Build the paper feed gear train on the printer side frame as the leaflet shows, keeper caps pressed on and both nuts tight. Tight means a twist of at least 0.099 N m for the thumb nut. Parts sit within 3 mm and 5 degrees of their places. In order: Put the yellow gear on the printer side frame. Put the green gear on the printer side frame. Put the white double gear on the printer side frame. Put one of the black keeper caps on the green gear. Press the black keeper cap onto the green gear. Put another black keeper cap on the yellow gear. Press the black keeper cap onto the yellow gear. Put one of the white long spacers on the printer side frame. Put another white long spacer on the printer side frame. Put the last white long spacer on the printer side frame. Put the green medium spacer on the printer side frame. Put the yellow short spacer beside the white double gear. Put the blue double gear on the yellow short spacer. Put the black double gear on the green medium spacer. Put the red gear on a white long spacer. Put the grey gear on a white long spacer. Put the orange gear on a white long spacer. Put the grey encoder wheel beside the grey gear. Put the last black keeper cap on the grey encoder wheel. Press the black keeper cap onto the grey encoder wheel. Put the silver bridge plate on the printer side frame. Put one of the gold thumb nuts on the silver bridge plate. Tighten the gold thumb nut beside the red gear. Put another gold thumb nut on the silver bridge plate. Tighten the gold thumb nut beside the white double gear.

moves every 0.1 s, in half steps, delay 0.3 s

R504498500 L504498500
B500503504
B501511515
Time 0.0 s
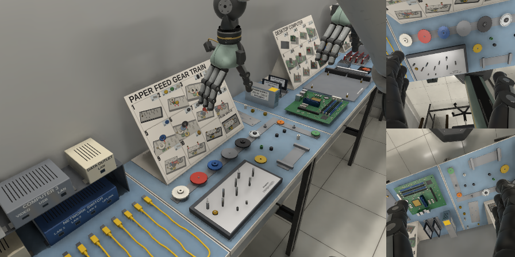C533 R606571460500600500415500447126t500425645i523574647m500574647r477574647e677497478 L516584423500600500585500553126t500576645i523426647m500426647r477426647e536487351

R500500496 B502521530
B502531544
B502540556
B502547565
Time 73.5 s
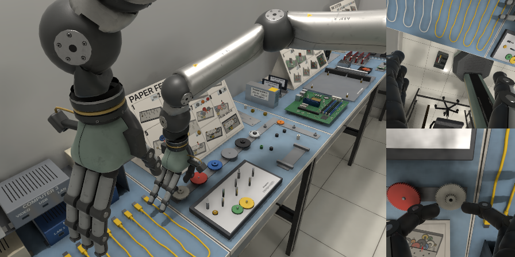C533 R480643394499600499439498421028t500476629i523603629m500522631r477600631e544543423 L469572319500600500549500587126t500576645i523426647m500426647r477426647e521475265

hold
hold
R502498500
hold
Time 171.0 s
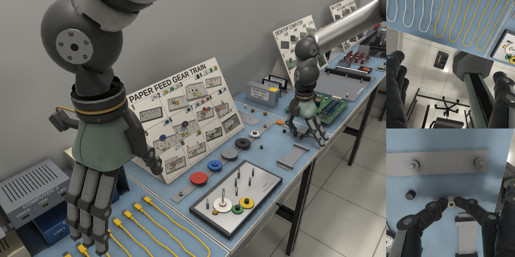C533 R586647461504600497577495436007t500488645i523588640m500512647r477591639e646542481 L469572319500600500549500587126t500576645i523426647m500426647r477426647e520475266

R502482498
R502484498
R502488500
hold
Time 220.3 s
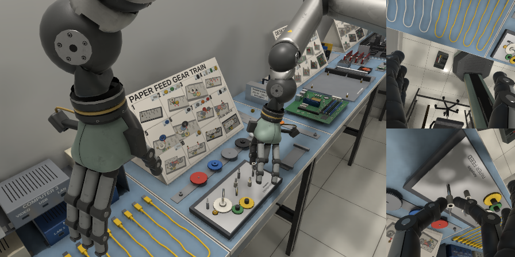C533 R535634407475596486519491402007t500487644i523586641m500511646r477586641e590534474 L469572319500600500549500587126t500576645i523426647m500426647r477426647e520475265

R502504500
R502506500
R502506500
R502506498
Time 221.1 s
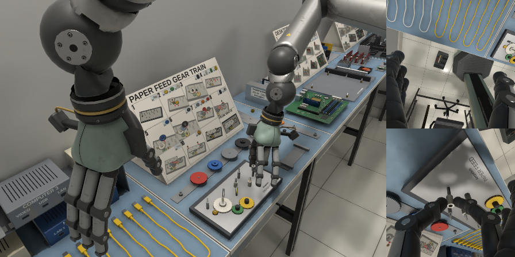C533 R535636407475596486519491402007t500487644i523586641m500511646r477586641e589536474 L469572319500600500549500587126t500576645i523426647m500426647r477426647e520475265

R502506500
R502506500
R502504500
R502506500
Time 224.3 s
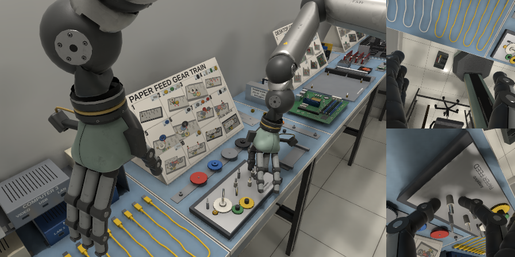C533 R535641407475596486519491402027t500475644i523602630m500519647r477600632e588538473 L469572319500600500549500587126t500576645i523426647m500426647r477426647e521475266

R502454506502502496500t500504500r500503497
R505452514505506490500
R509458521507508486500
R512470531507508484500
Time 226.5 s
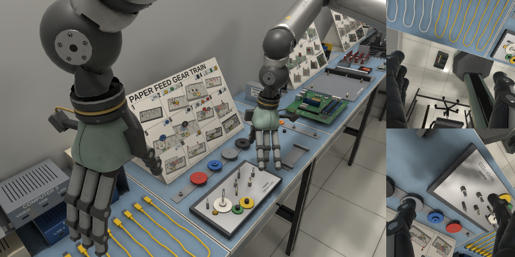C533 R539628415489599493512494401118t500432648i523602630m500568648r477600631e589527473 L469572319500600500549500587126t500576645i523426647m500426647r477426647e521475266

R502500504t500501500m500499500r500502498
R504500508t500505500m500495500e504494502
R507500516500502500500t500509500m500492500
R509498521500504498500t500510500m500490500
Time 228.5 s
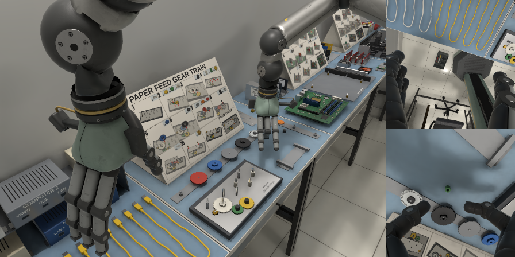C533 R550637448499600496495496400044t500462636i523602630m500524631r477599632e609531480 L469572319500600500549500587126t500576645i523426647m500426647r477426647e520475266

R502518500t500506500
R500510500t500506500
R500504498t500506500
hold
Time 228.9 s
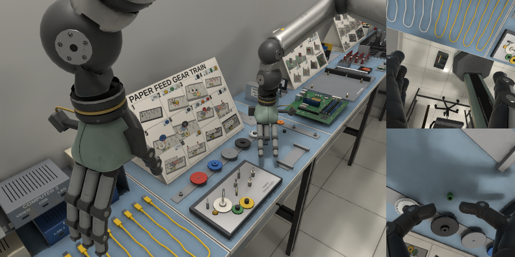C533 R551644449500600496495496400029t500472629i523602630m500519631r477599632e608534480 L469572319500600500549500587126t500576645i523426647m500426647r477426647e520475266

Rt500499500
Rt500501499m500496498r500503497
R502498500t500501500m500500499r500504497
Rm500499499
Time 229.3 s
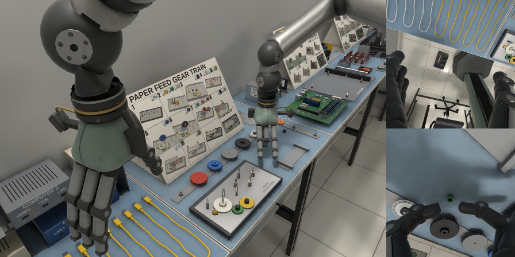C533 R550645449500600496495496400024t500477629i523602630m500518631r477599632e608535480 L469572319500600500549500587126t500576645i523426647m500426647r477426647e520475266

Rt500503500m500502501
R502500500t500502500
R500502500
R500506498
R502508498
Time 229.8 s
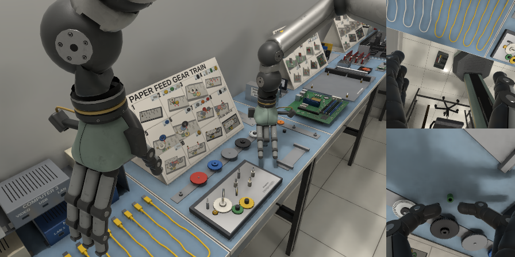C533 R550645449500600496495496400021t500479629i523602630m500517630r477602630e608535480 L469572319500600500549500587126t500576645i523426647m500426647r477426647e520475266

R502508498e498516500
R500508498e498520500
R500510498
R500510498
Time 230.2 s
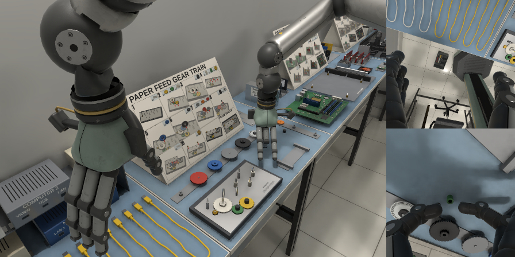C533 R550647449500600496495496400021t500479629i523602630m500518631r477603629e607537480 L469572319500600500549500587126t500576645i523426647m500426647r477426647e520475266

R500510498
R500508500
R502508500
R502508500
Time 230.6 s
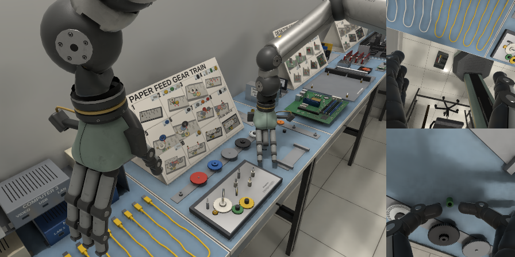C533 R550649449500600496495496400021t500479629i523602630m500518631r477603629e607539480 L469572319500600500549500587126t500576645i523426647m500426647r477426647e520475266

R502506500
hold
R502502498
hold
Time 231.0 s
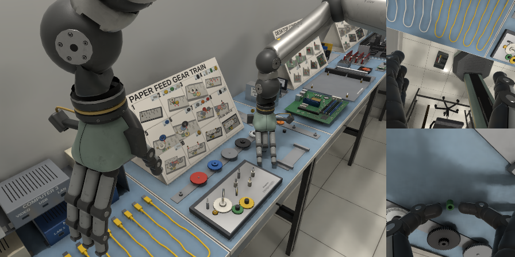C533 R550651449500600496495496400021t500479629i523602630m500518631r477603629e606540480 L469572319500600500549500587126t500576645i523426647m500426647r477426647e520475266

R502502500
hold
R502500498
R502500498
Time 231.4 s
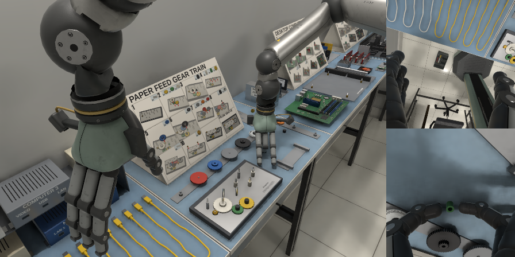C533 R550652449500600496495496400021t500479629i523602630m500518631r477603629e606541480 L469572319500600500549500587126t500576645i523426647m500426647r477426647e520475266

hold
R500502500
hold
R502500500
hold
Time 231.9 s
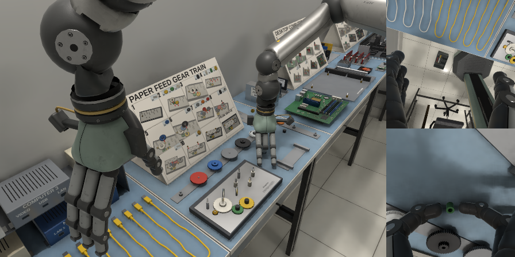C533 R550652449500600496495496400021t500479629i523602630m500518631r477603629e606541480 L469572319500600500549500587126t500576645i523426647m500426647r477426647e520475266

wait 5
R502498498t500502500m500497500
Rt500505500m500495500
Rm500495500
Rt500504500m500495500
Rt500503500m500495500
Rt500503500m500495500
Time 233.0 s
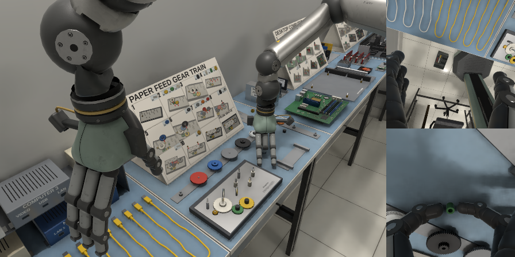C533 R550652449500600496495496400016t500482629i523602630m500515631r477603629e606541480 L469572319500600500549500587126t500576645i523426647m500426647r477426647e520475266

Rt500504500m500495500
Rt500500499m500498498
Rt500501498i500497502m500495496r500496503
R502500500t500501498i500494505r500494505
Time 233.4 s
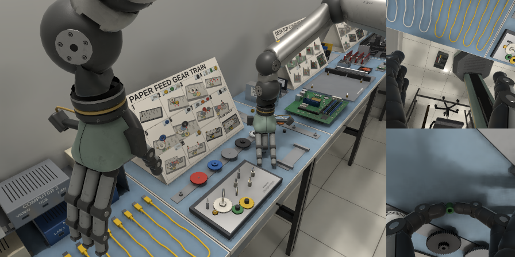C533 R550652449500600496495496400008t500485629i523602630m500511631r477603629e606541480 L469572319500600500549500587126t500576645i523426647m500426647r477426647e520475266

Rt500504498i500494505m500494497r500494505
Ri500494505r500494505
Ri500494505m500495499r500494505
Rt500503499i500493505m500495498r500493505
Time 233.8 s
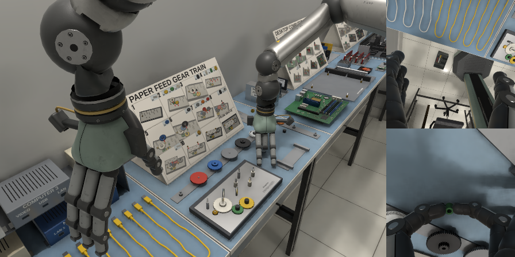C533 R550652449500600496495496400007t500485628i523599633m500510630r477599632e606541480 L469572319500600500549500587126t500576645i523426647m500426647r477426647e520475266

Ri500495503
Ri500497502r500497502
Ri500496503r500496503
Ri500494504r500495503
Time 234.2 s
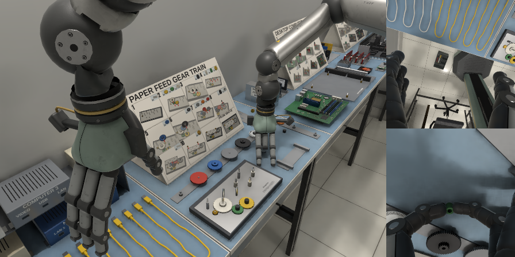C533 R550652449499600495495495400007t500486629i523593637m500510631r477593637e606541480 L469572319500600500549500587126t500576645i523426647m500426647r477426647e520475266

Ri500496503r500496503
Ri500498501r500498501
Ri500498501r500497502
R502500500i500499501r500499500
R502498500i500496502
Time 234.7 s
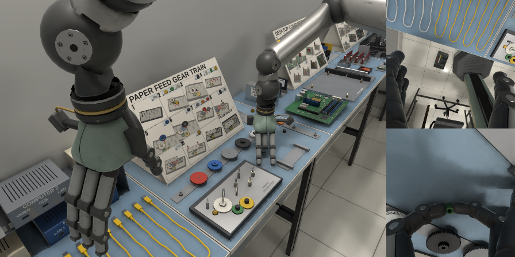C533 R550652449499600495495495400007t500486629i523592638m500510631r477592638e606541480 L469572319500600500549500587126t500576645i523426647m500426647r477426647e520475266

R502496502
R502492502
R502486500i500495503
R502482498i500494503
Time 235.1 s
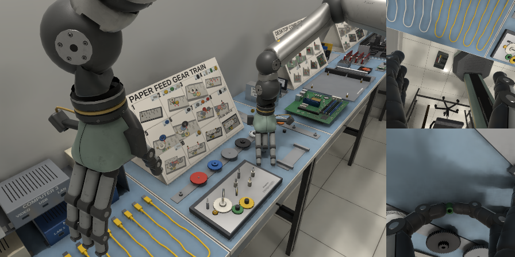C533 R550652449499600495495495400007t500486629i523591638m500510631r477590639e607541480 L469572319500600500549500587126t500576645i523426647m500426647r477426647e520475266

R502480498
R502480498
R500482500
R500486500
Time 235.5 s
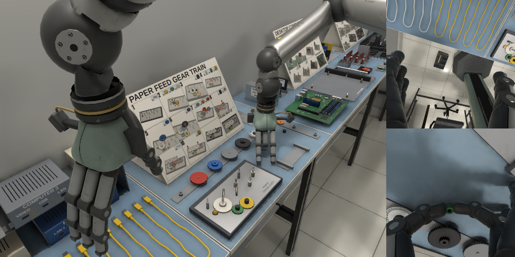C533 R550650449499600496495496400007t500486629i523586641m500510631r477587641e607540480 L469572319500600500549500587126t500576645i523426647m500426647r477426647e520475266

R502490500
hold
hold
hold
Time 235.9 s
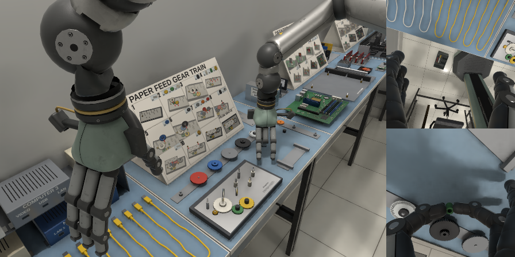C533 R550646449499600496495496400007t500486629i523582643m500510631r477587642e608538480 L469572319500600500549500587126t500576645i523426647m500426647r477426647e520475266

hold
hold
R500498498
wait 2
R502496496
R500492496
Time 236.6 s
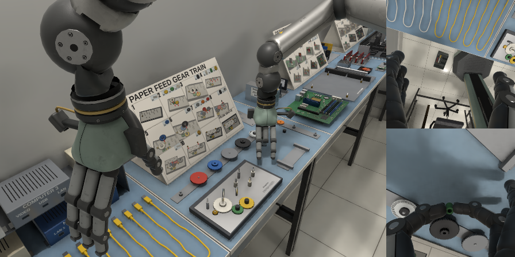C533 R550645449500600496495496400007t500486629i523582643m500510631r477587642e608538480 L469572319500600500549500587126t500576645i523426647m500426647r477426647e520475266

R500486496
R500480494
R500474492
R498468492
R497466488500496500500
